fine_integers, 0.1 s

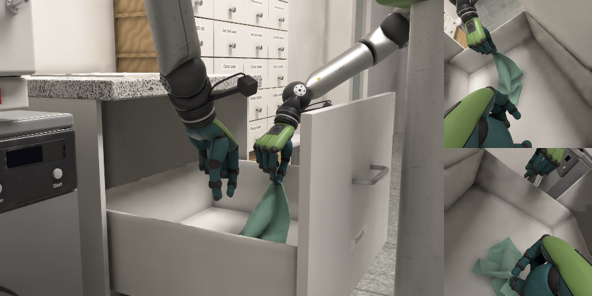R 366 74 653, -2 -1 -100, -18 98 0, 0, tips 14 40 123, 16 55 124, 7 45 63, -10 43 56, -22 42 51. L 208 353 706, -16 7 -98, -48 87 14, 22, tips 15 -21 124, 15 -73 125, 6 -44 74, -10 -40 66, -22 -39 60. Camera -442 842 923, 79 -59 -17, -60 -80 0
36646,7388,65326,2881,-31074,76,0,1442,3978,12267,1643,5461,12403,664,4472,6274,-1008,4278,5594,-2178,4158,5115,20824,35253,70619,7583,-29003,-1677,2224,1460,-2098,12424,1543,-7262,12502,621,-4381,7390,-976,-4003,6567,-2171,-3875,5959

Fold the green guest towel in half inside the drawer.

37186,5012,62617,2887,-31193,66,0,1979,7316,10446,2384,2155,10378,661,4480,6275,-1059,4230,5655,-2133,4153,5160,20830,35256,70618,7581,-29001,-1681,2271,1396,-2021,12429,1527,-7268,12498,618,-4384,7385,-982,-4021,6531,-2152,-3869,5954
